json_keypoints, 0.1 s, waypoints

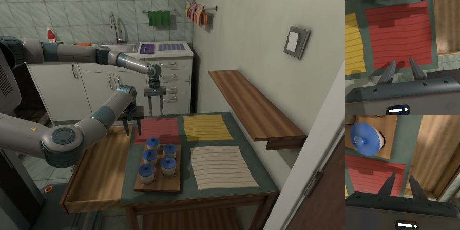R 611 81 823, -2 20 -98, -100 -1 1, 50. L 730 275 811, 0 -21 -98, -100 0 0, 50. Base. Camera 764 -714 1437, 5 84 -54, 100 -8 -2
{"right": {"points": [613.4, 56.5, 940.8, 646.4, 81.0, 822.8, 576.6, 80.2, 823.7]}, "left": {"points": [729.8, 300.4, 928.1, 694.6, 275.3, 810.8, 764.5, 275.6, 810.6]}, "base": [0.0, 0.0, 0.000]}

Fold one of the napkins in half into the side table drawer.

{"right": {"points": [707.4, 65.3, 931.2, 746.3, 86.1, 814.3, 676.6, 85.9, 811.9]}, "left": {"points": [731.3, 302.2, 909.7, 695.9, 276.2, 792.7, 765.7, 277.3, 792.2]}, "base": [-0.1, 0.0, 0.000]}
